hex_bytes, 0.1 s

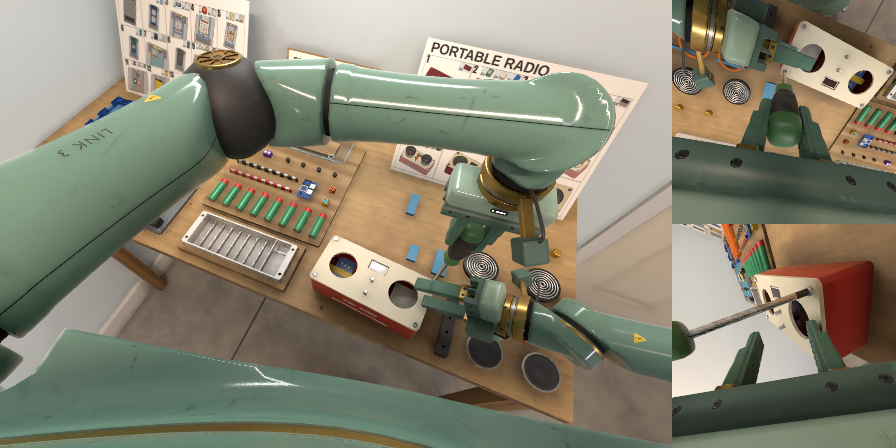R 155 532 187, -81 42 41, 37 91 -20, 49. L 184 397 220, -2 100 1, -95 -2 30, 28. Base. Camera 636, 0 85 53, 100 0 0

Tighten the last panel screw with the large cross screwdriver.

8008008008008008008A77FC7F68008117F7A83D2C800800800
